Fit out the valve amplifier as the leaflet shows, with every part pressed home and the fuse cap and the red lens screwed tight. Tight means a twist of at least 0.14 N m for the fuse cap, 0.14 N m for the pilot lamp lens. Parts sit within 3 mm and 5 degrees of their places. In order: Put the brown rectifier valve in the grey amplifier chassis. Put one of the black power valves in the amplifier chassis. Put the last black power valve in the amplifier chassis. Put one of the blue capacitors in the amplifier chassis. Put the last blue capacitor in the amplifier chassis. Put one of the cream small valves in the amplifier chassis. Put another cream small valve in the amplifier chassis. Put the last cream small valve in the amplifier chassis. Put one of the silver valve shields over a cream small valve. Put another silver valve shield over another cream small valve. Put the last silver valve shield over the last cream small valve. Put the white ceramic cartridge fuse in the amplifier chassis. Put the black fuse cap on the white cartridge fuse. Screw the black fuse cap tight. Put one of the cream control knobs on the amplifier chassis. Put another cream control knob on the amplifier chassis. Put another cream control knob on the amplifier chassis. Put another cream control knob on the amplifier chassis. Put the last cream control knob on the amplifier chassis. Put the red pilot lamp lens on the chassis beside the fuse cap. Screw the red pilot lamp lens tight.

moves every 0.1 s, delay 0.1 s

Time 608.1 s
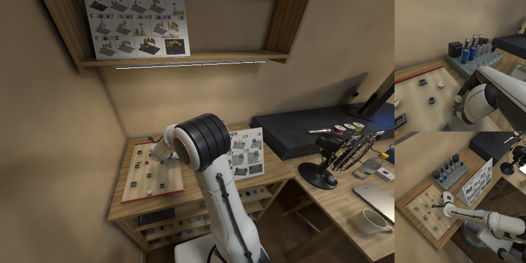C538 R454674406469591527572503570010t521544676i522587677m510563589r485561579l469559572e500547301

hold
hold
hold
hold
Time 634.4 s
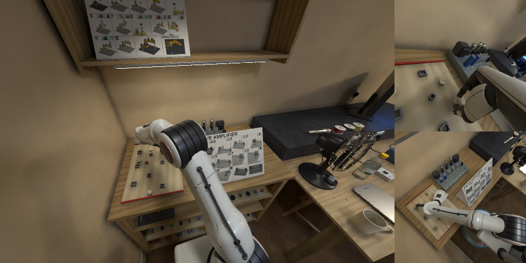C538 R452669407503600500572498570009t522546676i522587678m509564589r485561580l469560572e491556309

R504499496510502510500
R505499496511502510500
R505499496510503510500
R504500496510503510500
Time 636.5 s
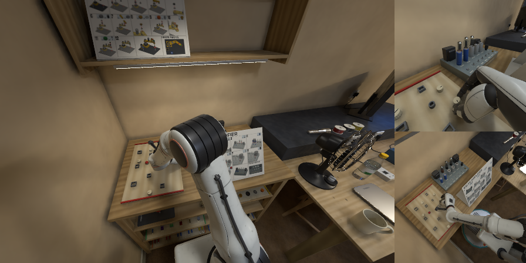C538 R454673405466584543578500563008t522546676i522587678m509564589r485561580l469560572e499547300

hold
hold
hold
Rt500504499i501496499
Rt500501500i500499500
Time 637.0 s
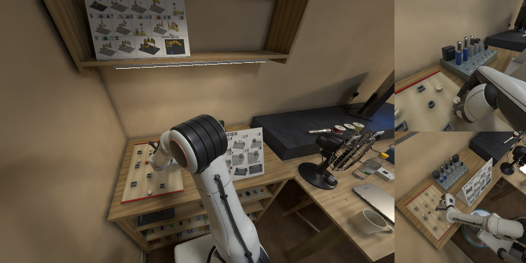C538 R454674405466584543578500563008t522546676i522587677m509564589r485561580l469560572e499548300

Rt500499500i500501500
Rt500498500i500502500
Rt500497500i500502500
Rt500497500i500502500
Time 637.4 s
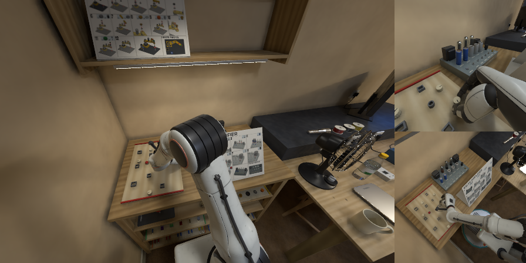C538 R454674405466584543578500563010t522545676i522589678m509564589r485561580l469560572e499548300

Rt499489500i499508500m500500503r500498503l500499502
Rt499488500m500498510r500499505l501497507
Rt498488500i499506500m500499507r501496507l501498505
Rt498492500i499504500m499498509r500498508l501498507
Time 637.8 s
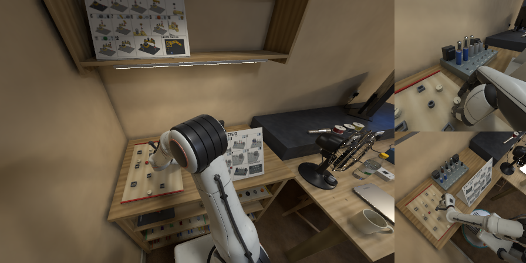C538 R454674405466584543578500563021t522537676i522595678m509563593r486559583l469558575e499548300

Rt498495501m499499507r500499507l500500504
Rt499497501m499499508r500500506l501498506
Rt500505500i501496500m500500503r500500502l501499502
Rt500509499i501491499m500501497r500501496l501500497
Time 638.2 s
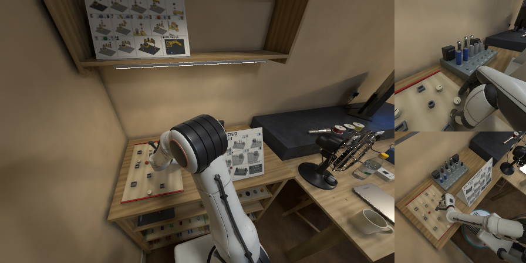C538 R454674405466584543578500563028t522531676i521600678m509561603r486557592l469556582e499547300

Rt500509499m500500495r500500496l501501496
Rt500507499m500500495r500500496l501501496
Rt499496501i499505501m500500503r500500503l500499504
Rt498494501m500502505r500500503l500498504
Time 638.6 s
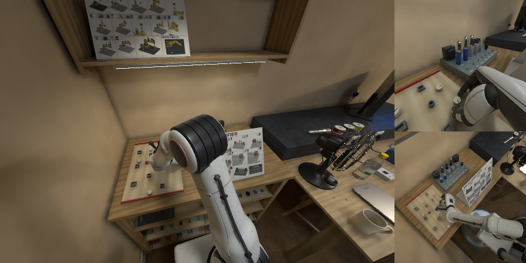C538 R454674404466584542578500563016t523540676i522592677m509561599r486557588l470557580e499548300

Rt498493501
Rt498494501i499502500m500500503r500500503l500500502
Ri499501500
hold
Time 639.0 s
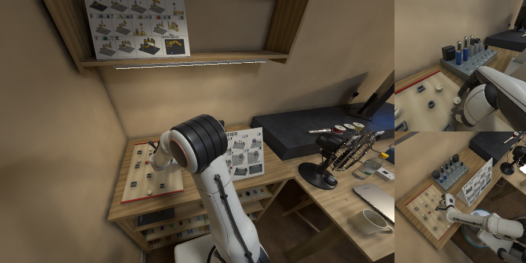C538 R454674405466584543578500563023t522536676i522598678m509563604r486557592l470555584e499548300

R501498499
R500494499
R500489499
R501485500500499499500t500502500
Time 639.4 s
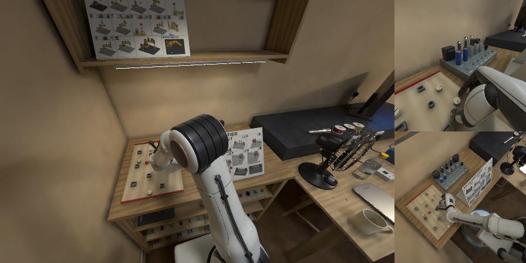C538 R454673404466584542578500563027t521532677i521598678m509562605r486557594l470555585e499547299

R501483501498499498500
R501486501496499496500
R499489502493498493500
R498492503491497491500t500501499
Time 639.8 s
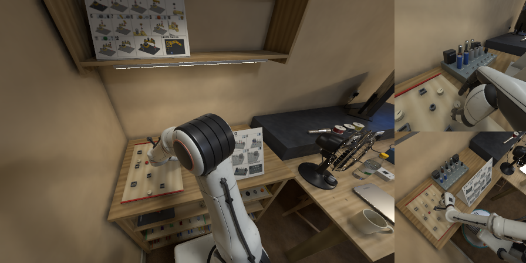C538 R454667405468586540577499564025t521534677i521598678m509562605r486557594l470555585e501545297

R498494503491497490500
R499494503491497490500
R498494503490497490500
R498494503490497490500
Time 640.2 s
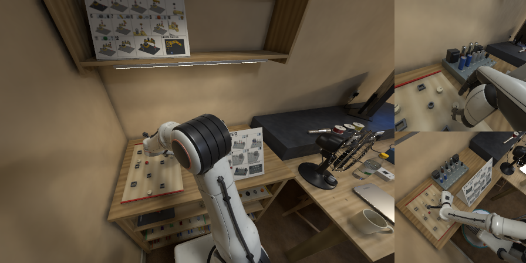C538 R453665405480594526574497567024t521535676i521598678m509562605r486557594l470555585e500547299

R498494503491497490500
R499495502491497491500
R499496502492497492500
R499497502494498494500
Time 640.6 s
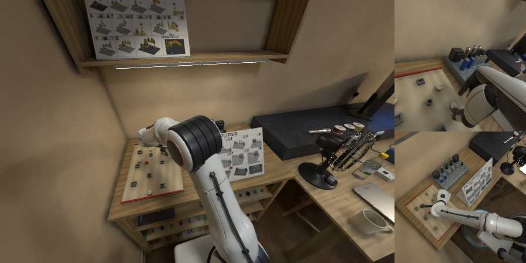C538 R453663406494599512571496571024t521535676i521598678m509562605r486557594l470555585e496550303

R500498501497499496500
R501498500498499498500
hold
R501499499500500500500
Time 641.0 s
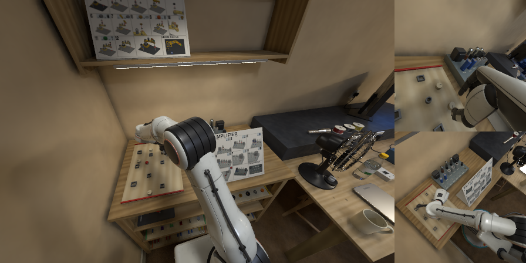C538 R453662406500600505569496572024t521535676i521598678m509562605r486557594l470555585e494552305

hold
hold
Rt500499501i500502501m500500501
Rt500490502i501508501m499501507
Rt500476503i505529503m498512541
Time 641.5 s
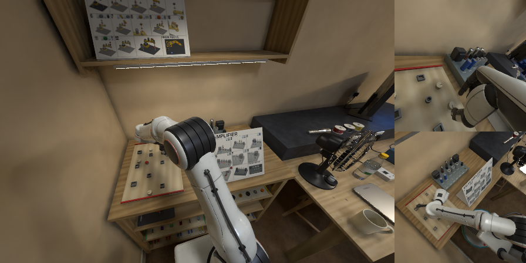C538 R453662406500600505569496572025t521534676i521599678m509562605r486557594l470555585e494552305

Rt500460500i509534502m497550567
Rt501460497i506530499m500581559
Ri508521496m502571529
Ri505513496
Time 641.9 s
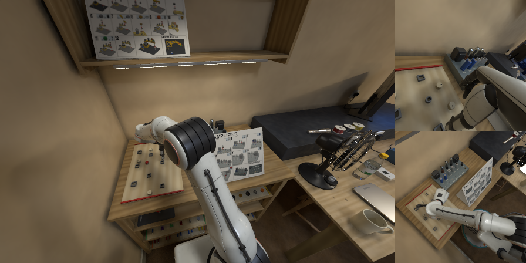C538 R453662406500600505569496572105t521496678i529635681m506608673r486557594l470555585e494552305

Rt500497499m501514499
hold
Rt500503501i500503499m500501499
R501499500t500510501i500499499m500493500
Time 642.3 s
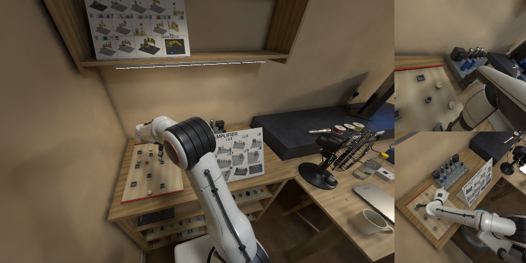C538 R453662406500600505569496572136t522485675i533642679m509648678r486557594l470555585e494552305

Rt500516501i500493499m500487500
R501500500m500487500
Rt499511500m500488500
Rt499512500i501495499m500488500
